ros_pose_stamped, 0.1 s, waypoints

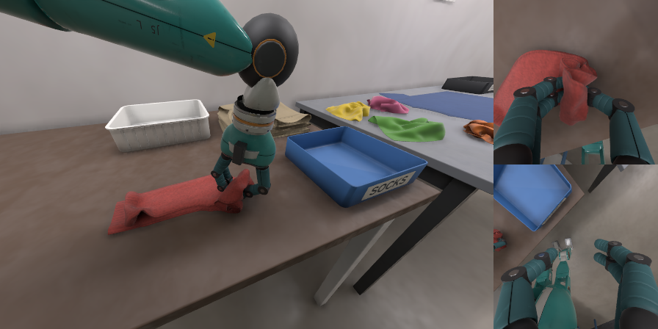R 415 -316 281, 1 1 -100, -20 -98 -1, 56, tips 0 -37 146, 12 36 147, -12 36 147. L 433 62 20, 5 17 -98, -25 -95 -17, 7, tips 0 9 140, 12 -15 143, -12 -14 143. Base. Head 8 35. Camera 195 13 257, 81 11 -57, 14 -99 0
right_pose: {position: {x: 0.4154, y: -0.3162, z: 0.2814}, orientation: {x: -0.995, y: 0.098, z: -0.003, w: 0.003}}
right_gripper: {position: 0.0556}
right_thumb: {thumb_x: 0.0000, thumb_y: -0.0370, thumb_z: 0.1457}
right_index: {index_x: 0.0115, index_y: 0.0357, index_z: 0.1466}
right_middle: {middle_x: -0.0115, middle_y: 0.0358, middle_z: 0.1467}
left_pose: {position: {x: 0.4325, y: 0.0617, z: 0.0203}, orientation: {x: -0.988, y: 0.129, z: -0.012, w: 0.087}}
left_gripper: {position: 0.0068}
left_thumb: {thumb_x: 0.0000, thumb_y: 0.0092, thumb_z: 0.1403}
left_index: {index_x: 0.0115, index_y: -0.0150, index_z: 0.1434}
left_middle: {middle_x: -0.0115, middle_y: -0.0142, middle_z: 0.1434}
base: {forward: 0.0000, left: 0.0000, turn_left: 0.000}
head: {pan: 0.139, tilt: 0.611}

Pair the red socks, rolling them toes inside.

right_pose: {position: {x: 0.4153, y: -0.3161, z: 0.2810}, orientation: {x: -0.994, y: 0.106, z: -0.003, w: 0.003}}
right_gripper: {position: 0.0559}
right_thumb: {thumb_x: 0.0000, thumb_y: -0.0373, thumb_z: 0.1457}
right_index: {index_x: 0.0115, index_y: 0.0355, index_z: 0.1467}
right_middle: {middle_x: -0.0115, middle_y: 0.0355, middle_z: 0.1468}
left_pose: {position: {x: 0.4334, y: 0.0639, z: 0.0210}, orientation: {x: -0.989, y: 0.128, z: -0.010, w: 0.078}}
left_gripper: {position: 0.0181}
left_thumb: {thumb_x: 0.0000, thumb_y: 0.0202, thumb_z: 0.1455}
left_index: {index_x: 0.0115, index_y: -0.0190, index_z: 0.1465}
left_middle: {middle_x: -0.0115, middle_y: -0.0186, middle_z: 0.1466}
base: {forward: -0.0002, left: 0.0003, turn_left: -0.001}
head: {pan: 0.134, tilt: 0.600}
